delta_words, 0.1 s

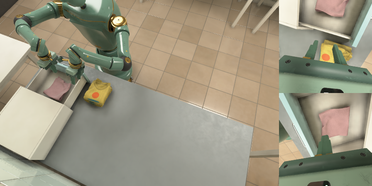R -566 880 535, -5 99 -16, -39 -17 -91, 0. L -410 867 459, -28 92 -28, 34 37 86, 44. Base. Camera 1060, -2 92 39, 100 2 0

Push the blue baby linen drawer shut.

R right 5 up 12 away 11 tipnear 3 tipleft 2 open 1 L right 0
